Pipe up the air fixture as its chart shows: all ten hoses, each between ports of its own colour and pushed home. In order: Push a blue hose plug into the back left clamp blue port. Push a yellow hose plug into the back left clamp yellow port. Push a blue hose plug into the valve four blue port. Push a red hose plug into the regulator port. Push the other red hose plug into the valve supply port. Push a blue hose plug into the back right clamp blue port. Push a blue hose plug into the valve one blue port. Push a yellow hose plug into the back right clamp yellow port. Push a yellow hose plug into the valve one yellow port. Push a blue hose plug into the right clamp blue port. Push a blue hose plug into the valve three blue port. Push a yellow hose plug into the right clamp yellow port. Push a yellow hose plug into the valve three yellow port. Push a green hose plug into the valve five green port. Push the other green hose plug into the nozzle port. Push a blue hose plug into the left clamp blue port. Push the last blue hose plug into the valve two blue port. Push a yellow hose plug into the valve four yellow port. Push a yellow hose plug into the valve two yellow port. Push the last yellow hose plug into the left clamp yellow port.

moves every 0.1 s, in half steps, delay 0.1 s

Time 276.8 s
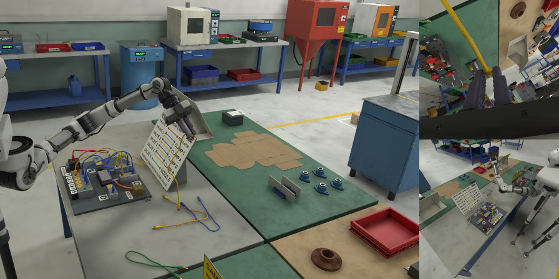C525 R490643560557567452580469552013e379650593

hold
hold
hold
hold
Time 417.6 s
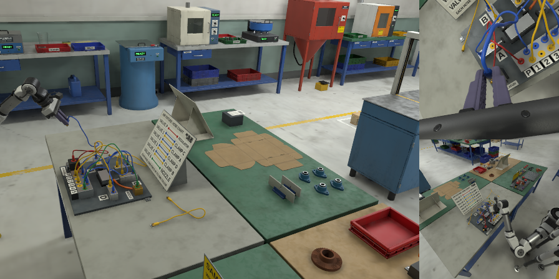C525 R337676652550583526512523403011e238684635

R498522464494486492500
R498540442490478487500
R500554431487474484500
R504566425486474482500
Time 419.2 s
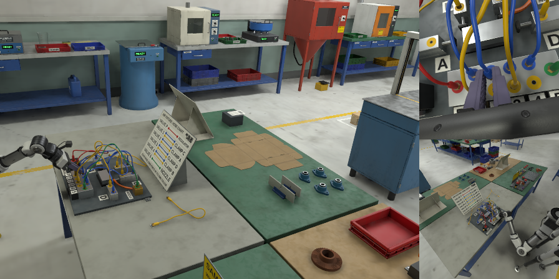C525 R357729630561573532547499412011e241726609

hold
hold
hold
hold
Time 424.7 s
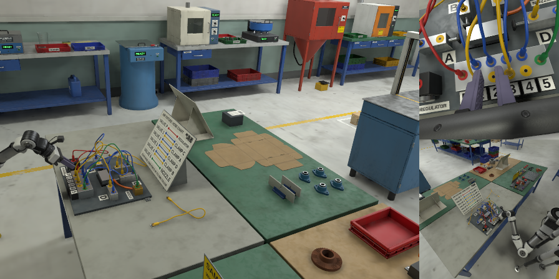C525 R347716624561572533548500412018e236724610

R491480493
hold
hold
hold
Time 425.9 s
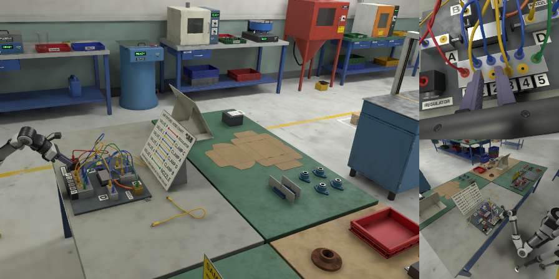C525 R346715623561572533548500412018e236723611

R498482510506504504500
R493462520512508508504
R489442531521512513500
R487432536524514516500e506424562
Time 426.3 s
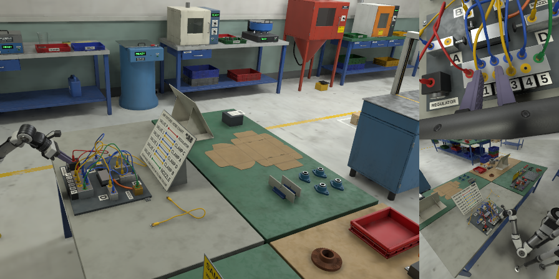C525 R345708627559573535543509410018e237717617

R486426538527514519500
R484430539526514522503
R487438536526514522500
R487448536524514522500
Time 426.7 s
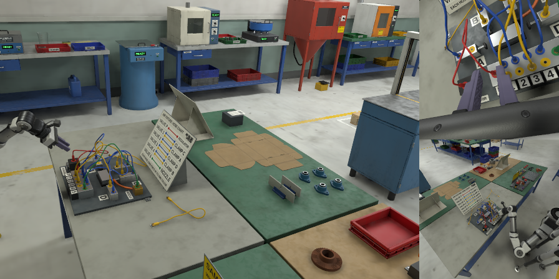C525 R342696634553574542533528410022e238700628

R488462533523514525500
R488474533523514525500
R489488535521512526500e495444519
R491498536520512528500
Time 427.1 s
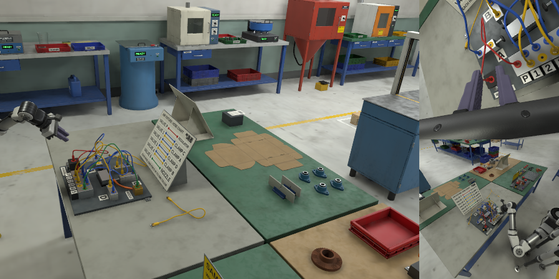C525 R340688640544575550517547414021e238688633

R494502537519512529505
R497502536519512529500
R501502539517510530500
R503502538516510532503
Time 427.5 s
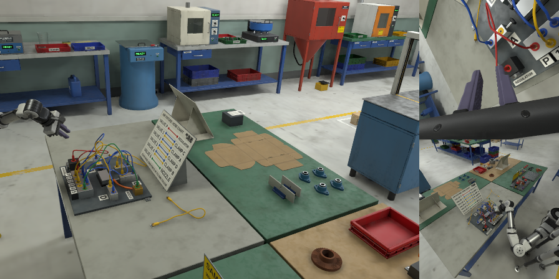C525 R339689648533576556499560420021e239679636

R507500538514510533500e516430513
R509500537512510534500e518414512
R512500538509510533500e525424509
R513504538507510534500
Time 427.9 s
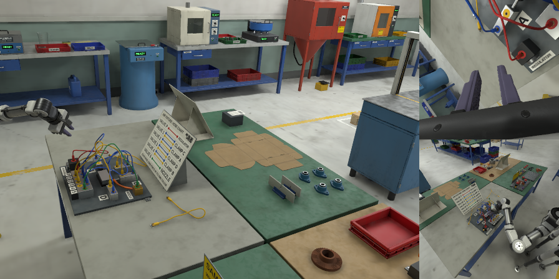C525 R340689656519577561479564426024e244664639

R518504538506508534500
R520506537504508535500
R522508538500508537500e553448497
R524506538497508536505e558438493
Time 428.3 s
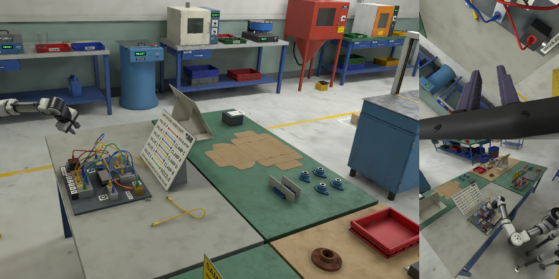C525 R344690663504578563459558430024e254656639

R527504539497506534500e565448490
R528504536494506533503
R522506528494506528500
R514504518495504519500
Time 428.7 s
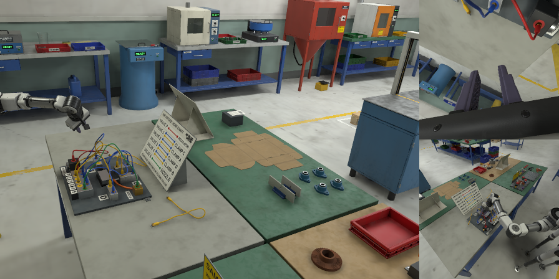C525 R349691671487579560443544430029e267648637

R506502508
hold
R501500502
hold
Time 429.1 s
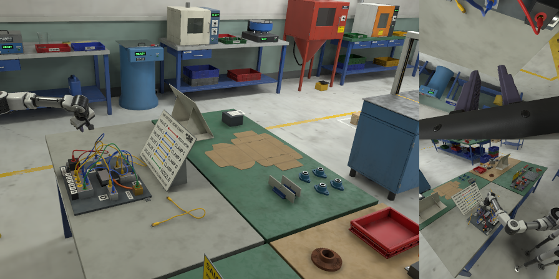C525 R350692673484579559440539430027e269648636

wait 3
B503502500
B512508500
B525516500
B538524500
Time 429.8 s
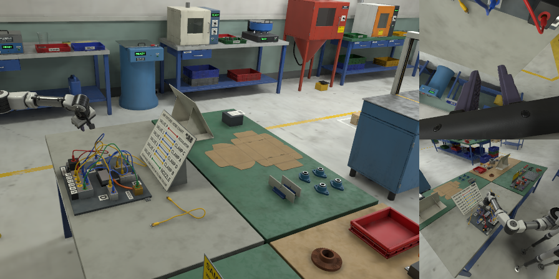C525 R354691679484579559440540431027e272648641

B547530499
B551534499
R500500500 B551534499
B547531500
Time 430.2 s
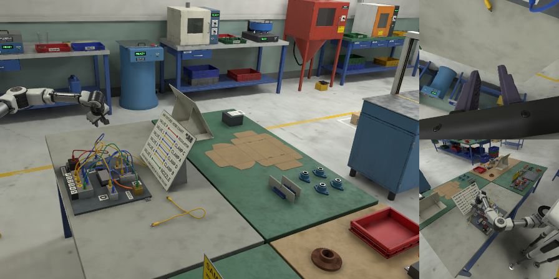C525 R367692696484579559440539431027e286648660

B540525500
B529518500
B516510499
hold
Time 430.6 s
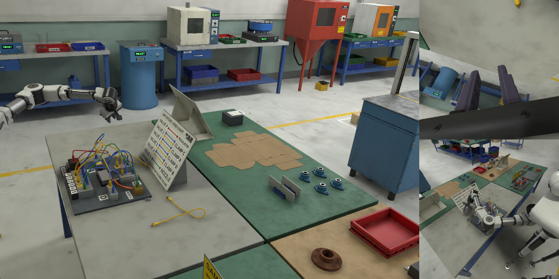C525 R377692709484579559440539430027e295648672

hold
hold
hold
hold
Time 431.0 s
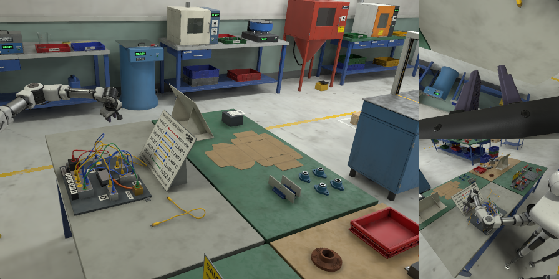C525 R376692708484579559440539431027e295648672

R500500500
hold
hold
R502502499
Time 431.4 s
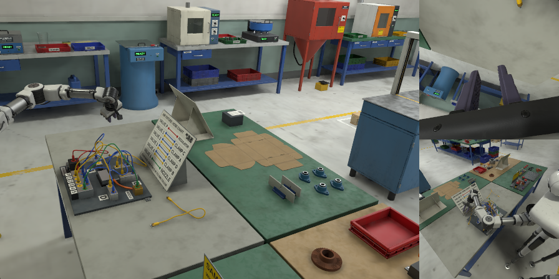C525 R376692708484579559440539431027e295648672

R506512498496500506500
R511524495493498514500e535494490
R517542493487498521500e554490484
R518556492484498524500e564504482
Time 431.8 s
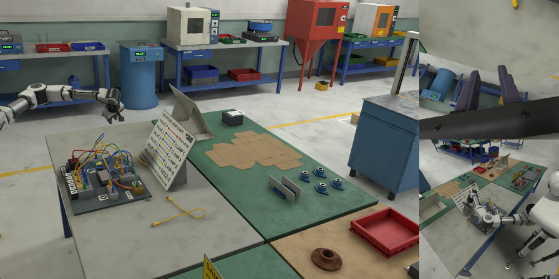C525 R379698707475581554437528428027e301647670

R512570493479496524500
R506582493479492522500
R494588496479488517500
R485590500480486515500
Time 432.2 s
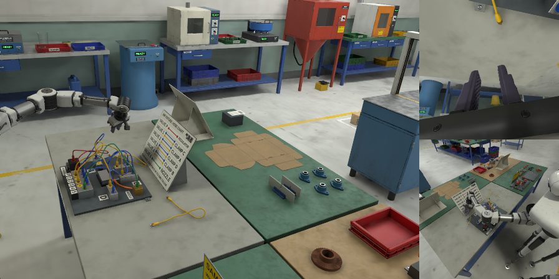C525 R379714706461583539439508421027e313655667

R469586509484484509500
R460584514487486505500e496542502
R470586510493490503500e496540500
R489586500e504542494
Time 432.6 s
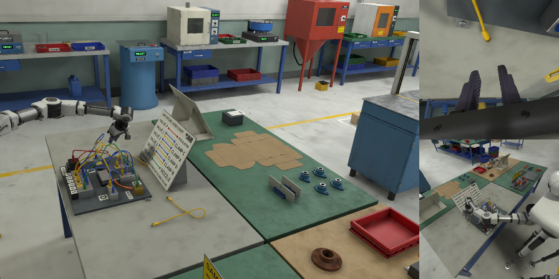C525 R373732708454584529446499416027e314665667

R506574493
R510550494
R507524495
hold
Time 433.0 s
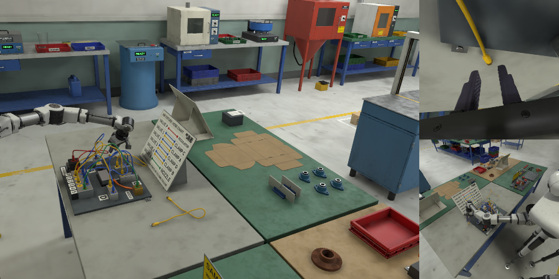C525 R374741707454584529446499416027e316671665

hold
hold
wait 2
R500498500
hold
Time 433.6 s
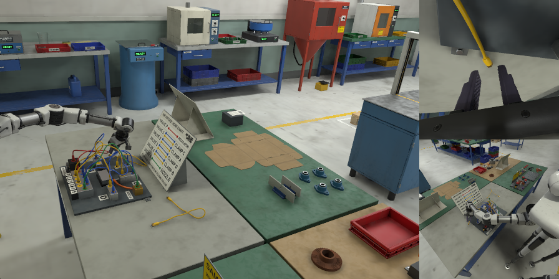C525 R374741707454584529446500416027e316671665

hold
hold
R499506503500498500495
R497512503501494502500
R496520506501492502500
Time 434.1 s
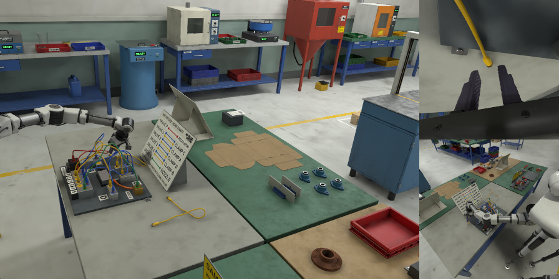C525 R374742707453584528448499415023e317672664

R492524508503492501500
R489526509503494501500
R489526509
R492520506
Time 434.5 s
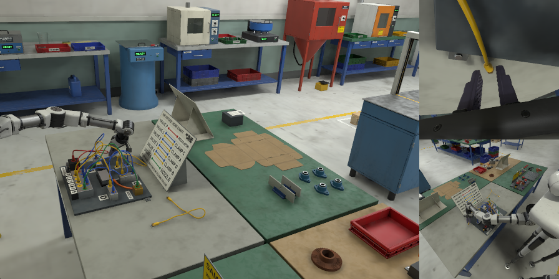C525 R372748709451583527451500413022e318675663

R493514503
hold
hold
hold
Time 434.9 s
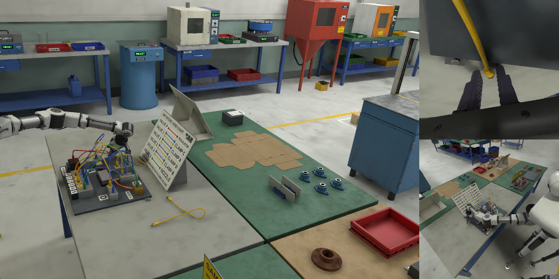C525 R371749709451583527451500413022e317676664

R500500500500500500478
hold
hold
hold
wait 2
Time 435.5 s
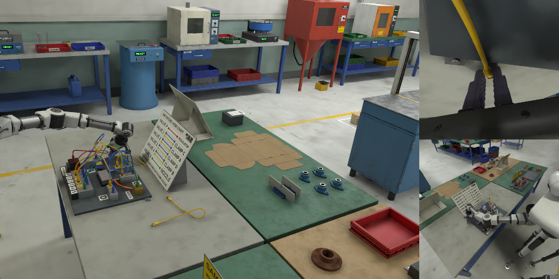C525 R371749709451583527451500413013e317676664

hold
hold
hold
hold
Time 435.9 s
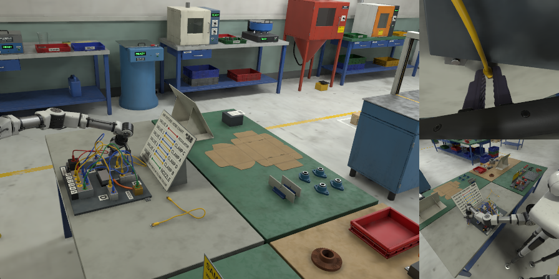C525 R371749709451583527451500413013e317676664

R503476501500502500500
R506450500501504502500
R509416501504504500500e494450511
R511398500506506500500e490438513
